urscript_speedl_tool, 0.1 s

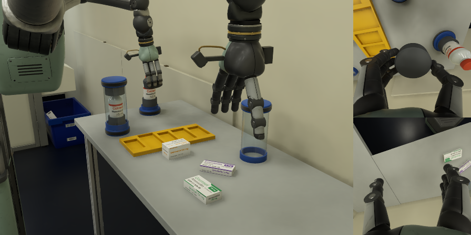R 119 248 691, 0 100 0, -29 0 96, 126, tips 0 -75 145, 23 74 147, 0 74 147, -23 74 147. L -103 383 1522, 13 99 4, -24 -1 97, 71, tips 0 47 145, 23 -36 147, 0 -42 147, -23 -35 146. Base. Camera 574, 0 34 94, 100 1 0

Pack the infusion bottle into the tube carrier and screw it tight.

speedl(in_tool([0.000, 0.000, 0.000, 0.00, 0.00, 0.00]), a=5) # right
rq_move(0) # right
set_thumb([0.000, 0.000, 0.000]) # right
set_index([0.000, 0.000, 0.000]) # right
set_middle([0.000, 0.000, 0.000]) # right
set_ring([0.000, 0.000, 0.000]) # right
speedl(in_tool([-0.017, 0.233, -0.046, -0.01, -0.09, -0.39]), a=5) # left
rq_move(141) # left
set_thumb([0.000, 0.000, 0.000]) # left
set_index([0.000, 0.000, 0.000]) # left
set_middle([0.000, 0.000, 0.000]) # left
set_ring([0.000, 0.000, 0.000]) # left
set_base([0.000, 0.000, 0.00])
